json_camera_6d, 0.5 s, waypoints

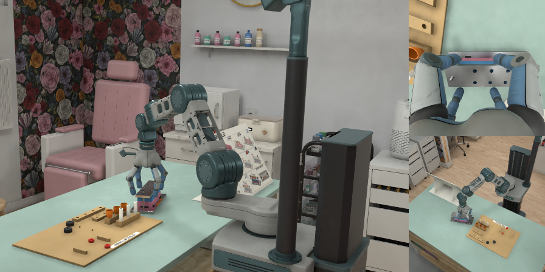R -220 202 1978, -2 98 21, 80 -10 59, 99, tips 0 -59 157, 59 0 157, 0 59 157, -59 0 157. Base. Camera 1522, 3 -98 -20
{"arm": {"position": [-0.220, 0.202, 1.978], "rotation": [-0.594, -0.180, 0.784, 0.804, -0.103, 0.586], "gripper": 0.099, "thumb": [0.000, -0.059, 0.157], "index": [0.059, 0.000, 0.157], "middle": [0.000, 0.059, 0.157], "ring": [-0.059, 0.000, 0.157]}, "base": [0.000, 0.000, 0.000]}

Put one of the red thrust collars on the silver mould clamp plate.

{"arm": {"position": [-0.220, 0.182, 1.974], "rotation": [-0.594, -0.181, 0.784, 0.804, -0.103, 0.586], "gripper": 0.098, "thumb": [0.000, -0.058, 0.157], "index": [0.060, 0.000, 0.157], "middle": [0.000, 0.059, 0.157], "ring": [-0.059, 0.000, 0.157]}, "base": [0.000, 0.000, 0.000]}
